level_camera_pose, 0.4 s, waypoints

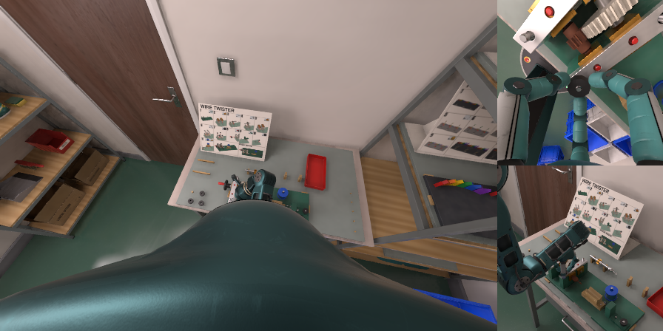R -10 789 251, 0 100 0, 99 0 13, 29, tips 0 -23 151, 19 11 151, -21 12 151. Base. Camera 912, 0 87 50, 100 0 0
R497697313500600500599500513029t500500500i500500500m500500500 B500500500

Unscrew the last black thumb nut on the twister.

R497697313500600500595500469032i502501501m499500500
